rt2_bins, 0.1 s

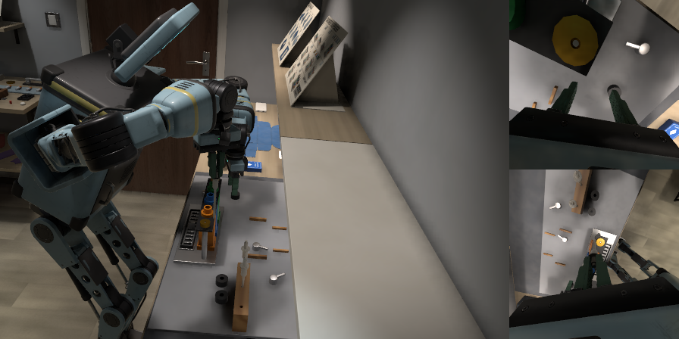R 439 -164 321, 1 0 -100, -75 -66 0, 9. L 415 153 94, 0 0 -100, -42 91 0, 60. Base. Camera 692 -1065 831, -15 87 -47, 97 21 8

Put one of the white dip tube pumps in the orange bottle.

0 121 140 129 128 128 128 254 127 140 121 128 128 137 123 128 128 128
